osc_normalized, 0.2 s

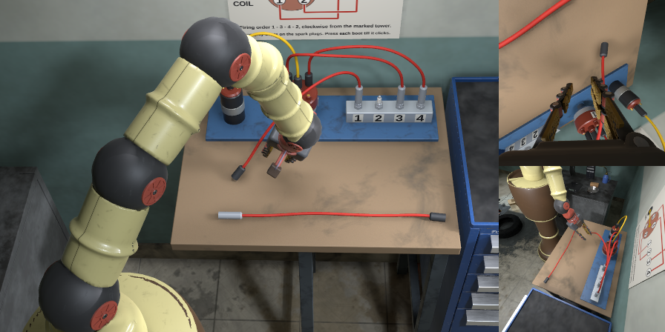R 544 -384 1024, 49 13 -86, 44 81 38, 40. Camera -588 -288 2455, 61 -1 -79, -11 -99 -7

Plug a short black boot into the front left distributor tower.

[0.001, 0.183, -0.014, 0.090, 0.189, -0.091, 0.40]
